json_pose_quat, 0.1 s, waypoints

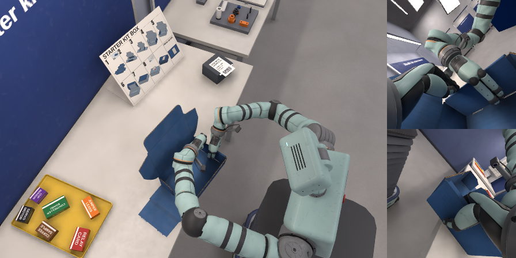R 484 -127 823, 1 4 -100, 7 100 4, 6, tips 13 30 103, 17 49 105, 4 47 105. L 536 -136 891, -3 -47 -88, 5 88 -47, 0, tips 11 -39 103, 18 -37 104, 3 -41 107. Base. Camera 321 509 2137, 19 -47 -86, -92 -38 0
{"right": {"position": [0.484, -0.127, 0.823], "rotation": [0.004, 0.034, 0.999, 0.020], "gripper": 0.006, "thumb": [0.013, 0.030, 0.103], "index": [0.017, 0.049, 0.105], "middle": [0.004, 0.047, 0.105]}, "left": {"position": [0.536, -0.136, 0.891], "rotation": [0.008, -0.029, -0.970, 0.241], "gripper": 0.000, "thumb": [0.011, -0.039, 0.103], "index": [0.018, -0.037, 0.104], "middle": [0.003, -0.041, 0.107]}, "base": [0.000, 0.000, 0.000]}

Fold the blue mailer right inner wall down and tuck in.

{"right": {"position": [0.484, -0.126, 0.823], "rotation": [0.003, 0.034, 0.999, 0.019], "gripper": 0.000, "thumb": [0.013, 0.034, 0.102], "index": [0.018, 0.045, 0.104], "middle": [0.003, 0.045, 0.104]}, "left": {"position": [0.536, -0.135, 0.886], "rotation": [0.012, -0.024, -0.969, 0.246], "thumb": [0.013, -0.041, 0.102], "index": [0.017, -0.035, 0.102], "middle": [0.004, -0.036, 0.103]}}
